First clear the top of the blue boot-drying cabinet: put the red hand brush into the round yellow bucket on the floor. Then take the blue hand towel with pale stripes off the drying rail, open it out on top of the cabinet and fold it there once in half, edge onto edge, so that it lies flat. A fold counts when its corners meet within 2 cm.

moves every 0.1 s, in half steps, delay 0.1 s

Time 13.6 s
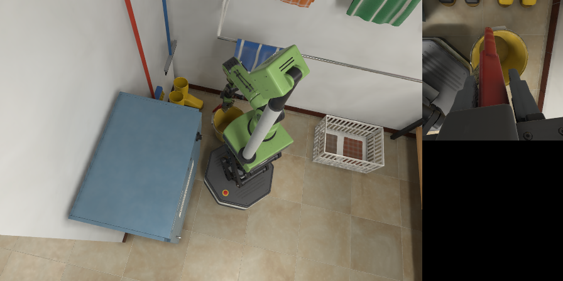C568 R545907482488598513507487599043e545787462

R568570531499518502500
R569568531499520502500
R571566532499520502500
R568564533499520502500
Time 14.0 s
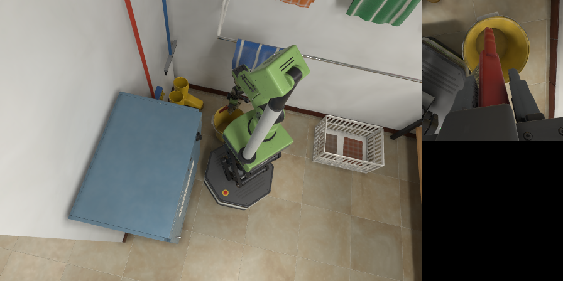C568 R558921488488598514519489597043e556799463

R560554529499518502500
R547542522499514502500
R528520512502508501500
hold
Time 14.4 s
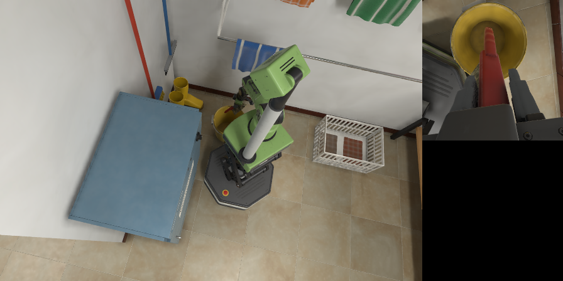C568 R569932493489598514531490595043e573816459

R500496500
hold
hold
R501500498
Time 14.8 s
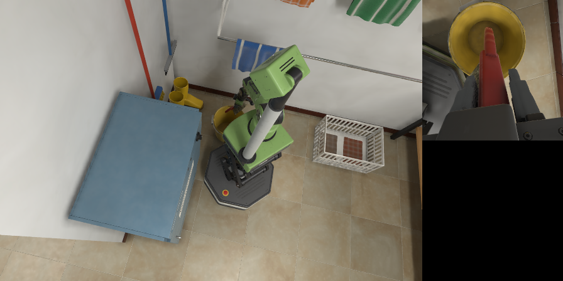C568 R569932493489598514531490595043e572816459

R501508498e500512500
R501518498e499520502
R500526500e498530504
R502532501e498534504
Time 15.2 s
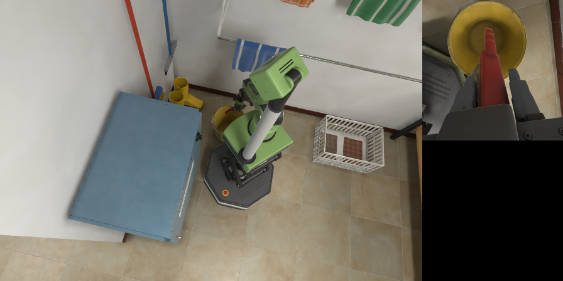C568 R569936493489598514531490595043e573818458

R500540500e499542502
R500548500e501552498
R500552500e504558493
R502548501e504554493
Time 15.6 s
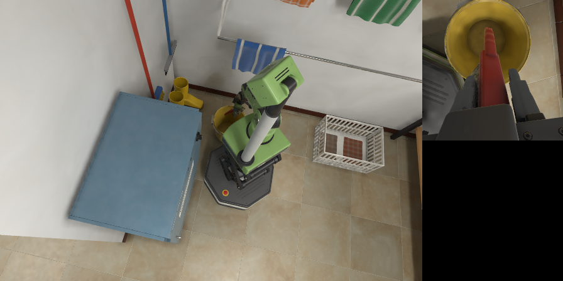C568 R569947493489598514531490595043e573831458

R501542498e501546498
R501538498e499540502
R500536500e498536504
R500536500e498538504
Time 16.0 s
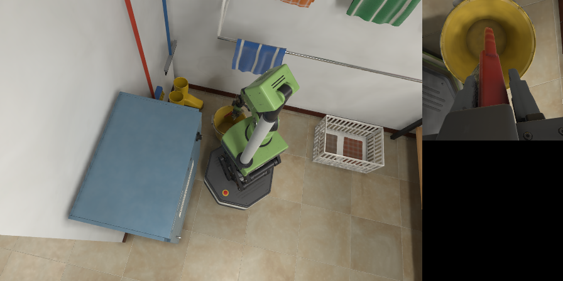C568 R569956493489598514531490595043e573838457

R500538500e500542500
R500538500e500542500
R501540498e501544498
R501536498e499538502
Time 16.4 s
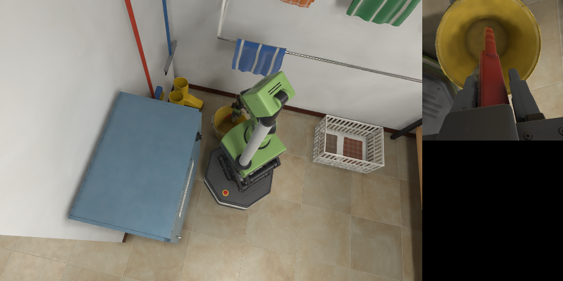C568 R569966493489598514531490595043e573849457

R501534498e498536504
R500538500e499540502
R500540500e499544502
R500542500e500544500
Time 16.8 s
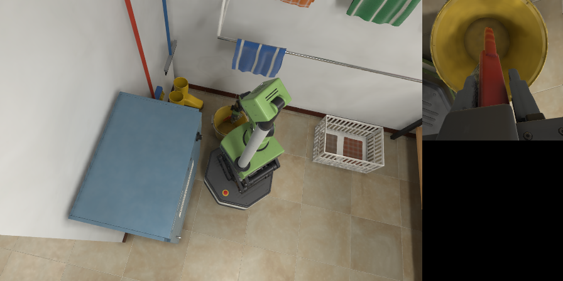C568 R569974493489598514531490595043e573858457

R500542500e500544500
R501544498e501546498
R501542498e500546500
R500540500e500544500
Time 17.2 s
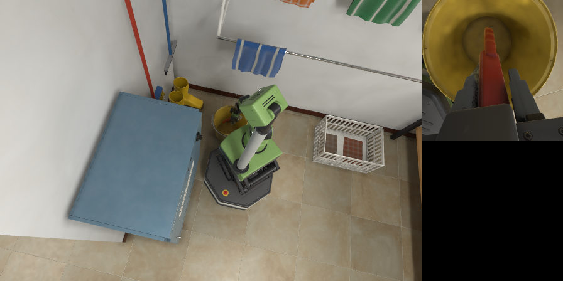C568 R569984493489598514531490595043e574868457

R500536500e498538504
R500538500e499540502
R500538500e499540502
R501540498e499542502
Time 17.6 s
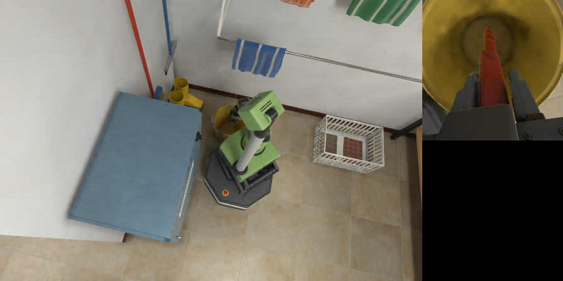C568 R569993493489598514531490595043e573876457

R500540500e499542502
R501542498e498544499
R500540500e500544500
R500536500e498536504
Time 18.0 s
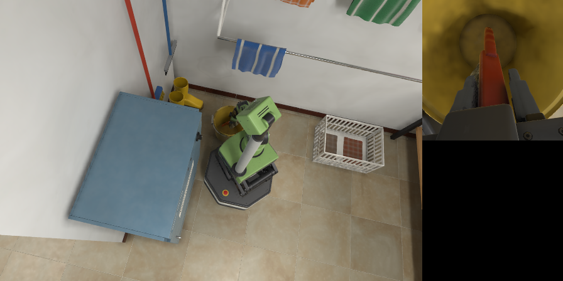C568 R569999493489598514531490595043e573883458

R500528500e493528510
R500520500e494520508
R502510501e498514504
Re501508498
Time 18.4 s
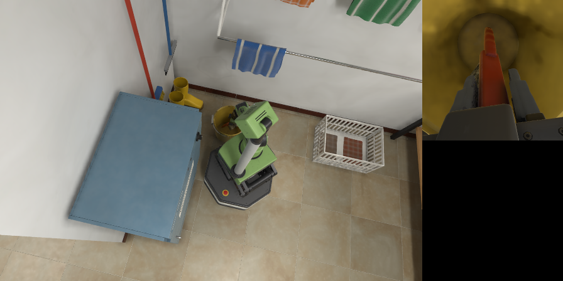C568 R569999493489598514531490595042e572890459

hold
hold
hold
hold
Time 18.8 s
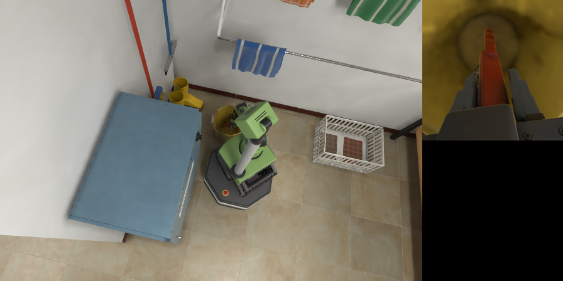C568 R569999493489598514531490595042e572891459

R500498500500500500520
hold
hold
hold
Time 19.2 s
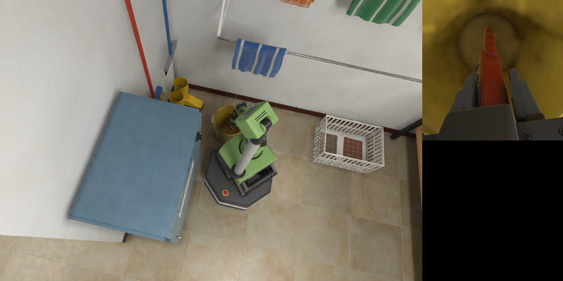C568 R569999493489598514531490595055e572891459

hold
R499500497
hold
hold
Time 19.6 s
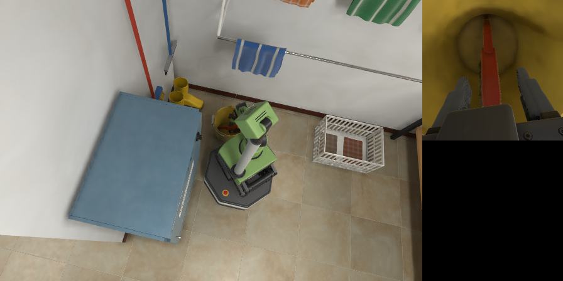C568 R569999493489598514531490595062e572891459

hold
hold
hold
R498500499
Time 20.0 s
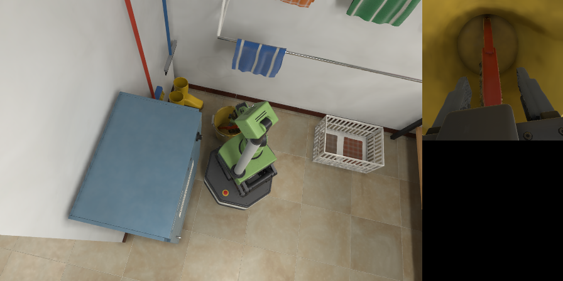C568 R569999493489598514531490595062e572891459

R497500501
hold
R500498500
hold
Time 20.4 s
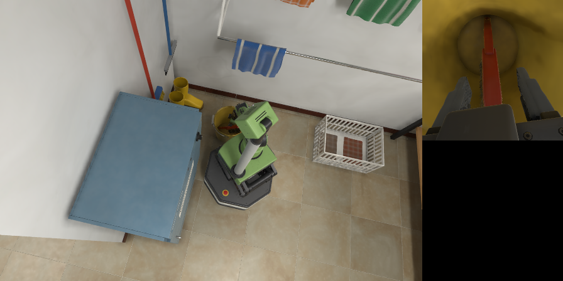C568 R569999493489598514531490595062e572891458

R501496498
R500474500
R500444500
R500420500
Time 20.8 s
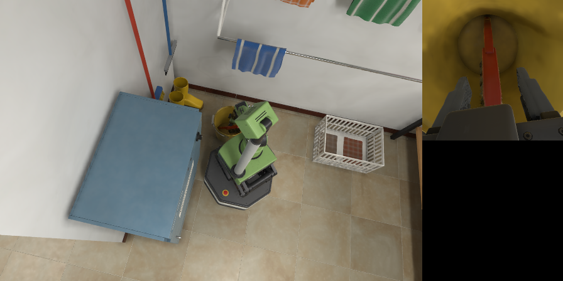C568 R569999493489598514531490595062e571889459

R501408498
R503398499499500497500
R508394497500502496500
R530416495498504487500
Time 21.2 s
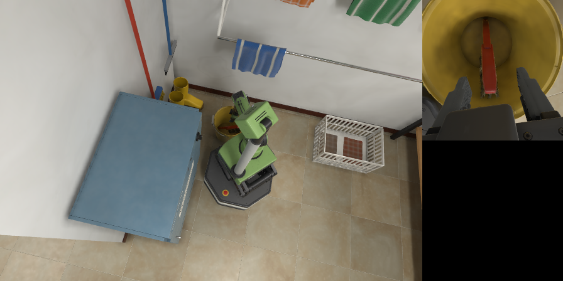C568 R569985493490598515531489594062e565869467

R555450490495508475500
R572478488495512466500
R578492489499514463500
R581492492499514463500
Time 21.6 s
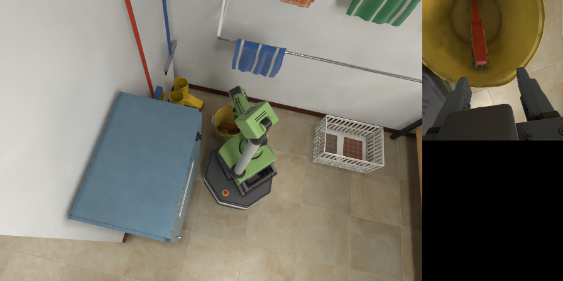C568 R583976491512598513536484592062e557858467

R579488496501514462500
R576480501504512462500
R571474503506512463500
R569466506509512464500
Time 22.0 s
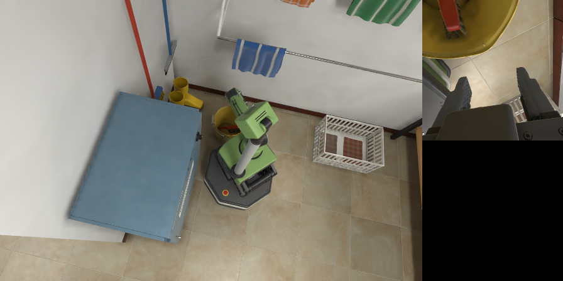C568 R598972491539591512538472588062e552861465

R565462509512512464500
R560456511514512464500
R555448515517512466500
R551444515519510467500
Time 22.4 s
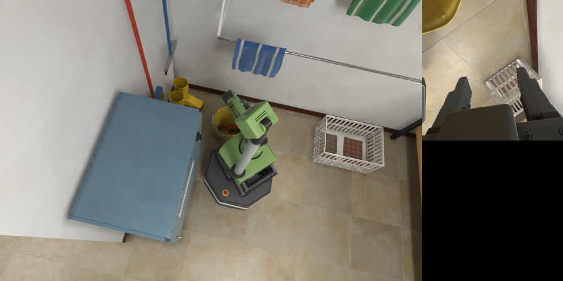C568 R611964493561578516537454581062e547863462

R545440517520510465500
R540438518522510466500
R534434522525508470500
R527430521526506471500
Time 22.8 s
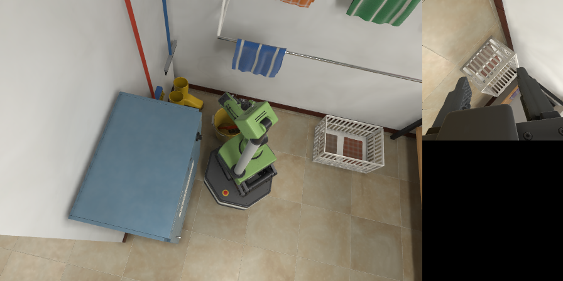C568 R619951497578558522529435570062e542866459

R524428519526504471500
R517426520528504472500
R512426520530504473500
R506424519531502475500
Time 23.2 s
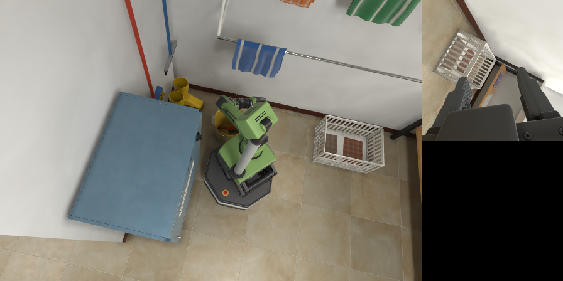C568 R623936502589536529516418554062e538869456

R502424519531500475500
R495422518533500476500
R492424516533498479500
R488424514533496479500
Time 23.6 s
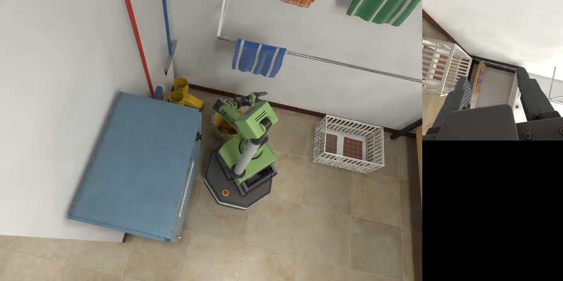C568 R622920505593514535502406534062e534871452

R484424510533496479500
R479424510534496482500
R476426508536494483500
R472428506536492483500
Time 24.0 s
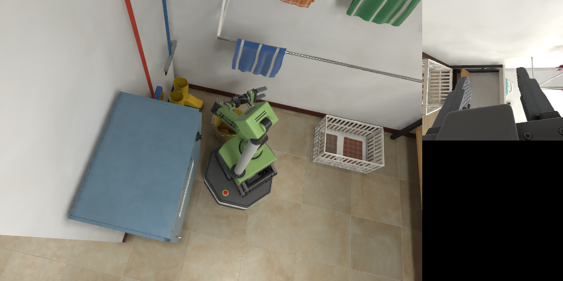C568 R618905508592492539488401509062e531873449

R470430502535492484500
R467430499534492486500
R465432498534490486500
R463434494536488487500
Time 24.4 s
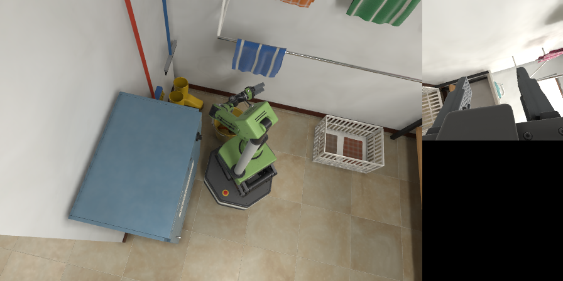C568 R612893508588475540479403487062e529875446

R459438492536488487500
R458438490536488487500
R457440487535486489495
R456444484536484492500
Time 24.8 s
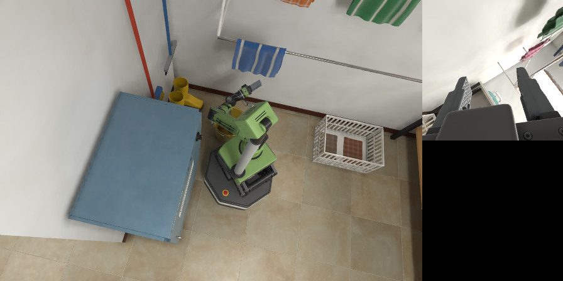C568 R602878506581456539473414458062e526877441

R457446482536484492488
R456448480534484491500
R456452477534482491493
R454454476534482491500e491520475
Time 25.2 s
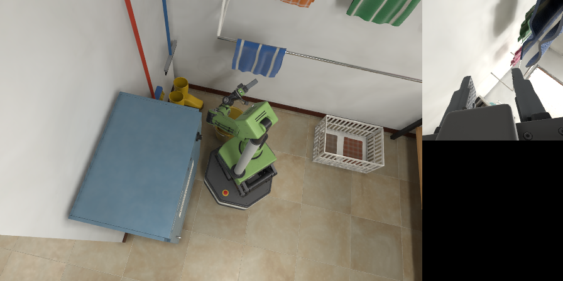C568 R592868502573442536475429435044e524879438

R455454474533482492497e491526470
R462460478530484495500e491522473
R471468483522488496500e497514485
R483482489513494496500
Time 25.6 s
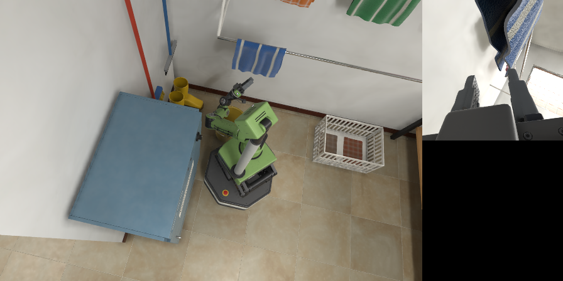C568 R584861498567433531480444420041e522882433

hold
hold
hold
hold
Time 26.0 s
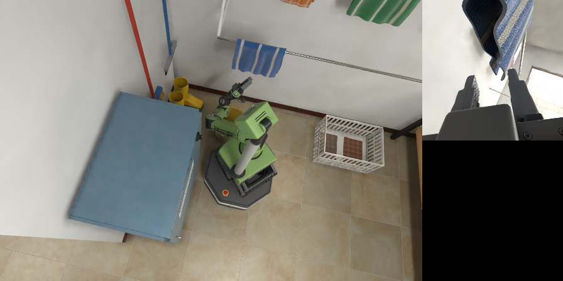C568 R583859497565430529481447417041e522884433

hold
R504498500
hold
hold
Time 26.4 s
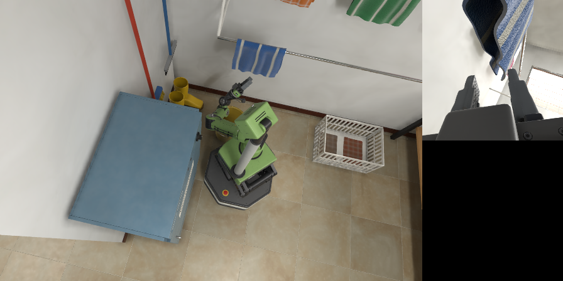C568 R583859497565430529480447417041e522884433

hold
R503478499
R504460500
R506452501
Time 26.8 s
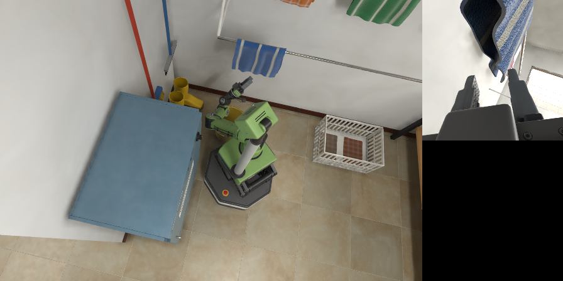C568 R583856497565430529480447417041e521881433

R506452501
R504454500
R504456500500500500497
R504462500
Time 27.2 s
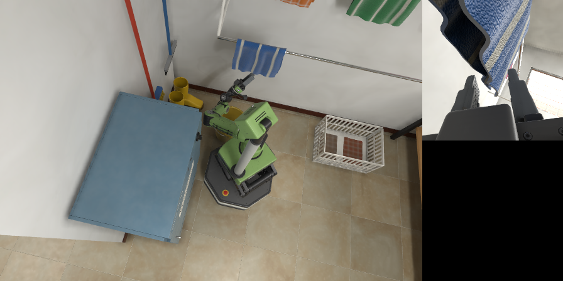C568 R584846498565430529480447417041e518873434

R504468502500500500496
R502472501
R502474501500500500464
R503484504
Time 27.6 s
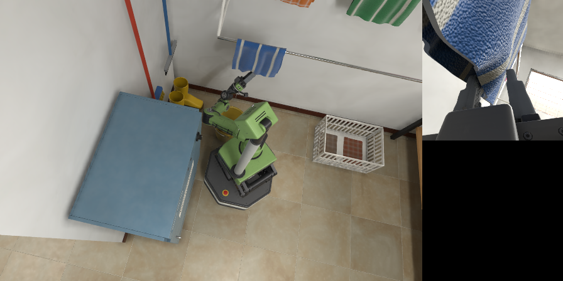C568 R584841498565430529480447417030e517870435

R504498509
hold
hold
hold
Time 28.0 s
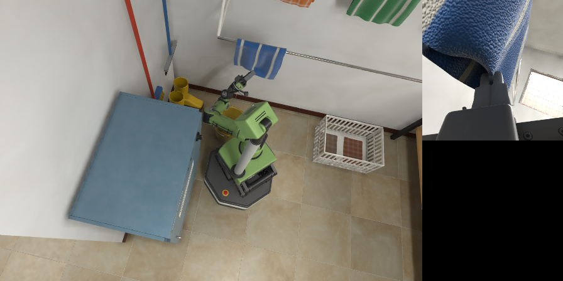C568 R584840499565430529480447417004e518869436

hold
hold
hold
hold
